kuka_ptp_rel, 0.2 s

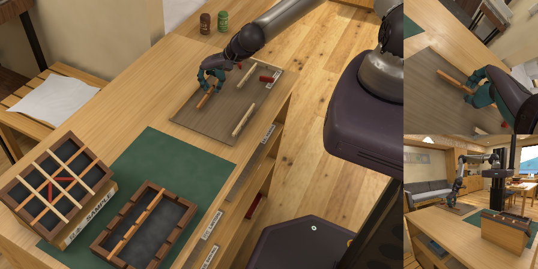R joints 67 87 50 100 37 -25 -109, 534 -156 35, 0 0 -100, 100 3 0, 21, tips 15 29 124, 24 64 125, 6 65 125, -10 40 66, -22 39 59. Torso joints 819. Base. Camera 120 689 810, 32 -61 -73, -88 -47 0

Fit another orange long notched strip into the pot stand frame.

PTP_REL {A1 -0.11, A2 0.90, A3 -0.26, A4 -0.70, A5 -0.90, A6 0.11, A7 0.28}
GRIP(20.4)
